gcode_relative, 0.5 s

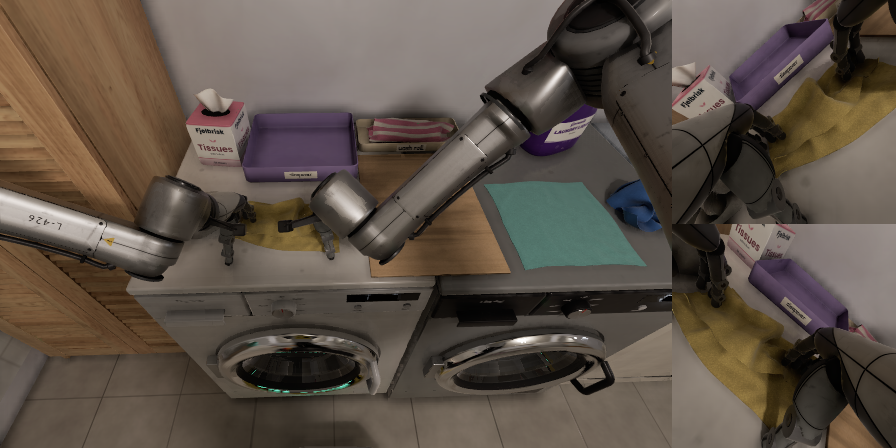R 569 26 16, 2 0 -100, 99 15 2, 92, tips 10 -1 134, 25 103 135, 7 110 135, -12 104 132. L 559 201 16, 1 1 -100, -99 13 -1, 100, tips 9 5 134, 25 -108 135, 7 -115 135, -12 -107 131. Base. Head 0 49. Camera 133 1 549, 66 0 -75, 0 -100 0

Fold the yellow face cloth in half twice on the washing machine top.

T1 G91 G1 X-4.1 Y-3.9 Z14.0 A-0.1 B0.1 C-1.9 S76.2
T1 M100 (thumb) 1.4 5.6 0.1
T1 M100 (index) -0.1 -6.0 -0.1
T1 M100 (middle) -0.1 -7.7 0.2
T1 M100 (ring) 0.0 -6.9 0.0
T2 G91 G1 X11.9 Y2.6 Z13.5 A-0.3 B-0.3 C0.3 S81.1
T2 M100 (thumb) 1.7 -6.4 0.1
T2 M100 (index) -0.1 8.3 0.1
T2 M100 (middle) 0.0 10.3 -0.2
T2 M100 (ring) 0.1 8.6 0.0
